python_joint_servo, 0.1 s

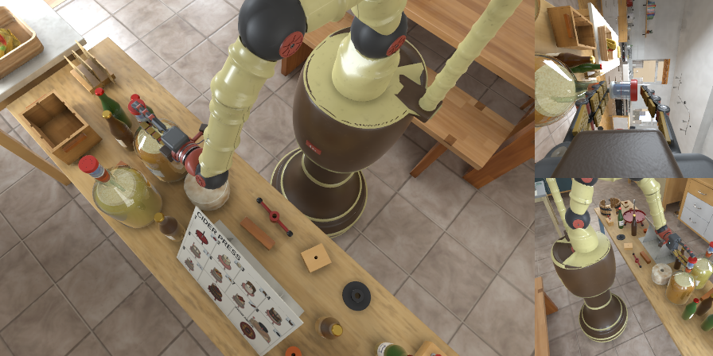R joints 11 23 58 79 -99 80 70, 527 -372 363, 1 -99 -10, 0 -10 99, 68. Torso joints 375. Base. Camera 669 226 1191, -27 -25 -93, -68 74 0
arm.servo_j([0.194, 0.400, 1.009, 1.375, -1.726, 1.402, 1.221])
arm.gripper.move(0.068)
torso.move(0.375)
base.move(0.000, 0.000, 0.000)

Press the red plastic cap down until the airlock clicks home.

arm.servo_j([0.205, 0.368, 0.998, 1.398, -1.712, 1.345, 1.196])
